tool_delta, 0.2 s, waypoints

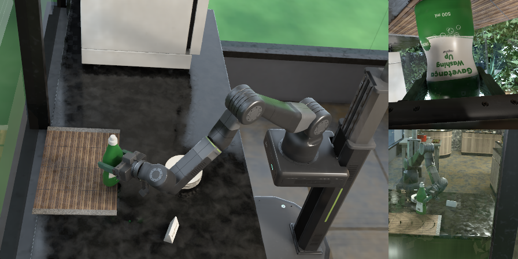R -115 1338 1224, -79 28 55, -58 -2 -81, 78. Camera 1467, 9 69 72, 99 -13 0

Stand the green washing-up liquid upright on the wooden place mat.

R494505523496500499490
